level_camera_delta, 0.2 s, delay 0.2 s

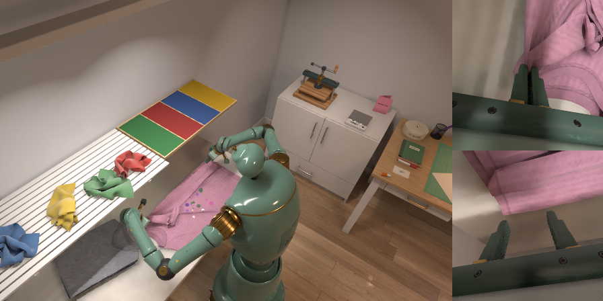R 12 1441 1373, -37 89 26, -58 0 -81, 55. L -310 1460 924, 15 87 47, 83 15 -54, 3. Base. Camera 2302, 5 70 71, 100 -8 0

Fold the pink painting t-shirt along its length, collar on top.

R494522505500499500493 L500500500500500500502 B500500500
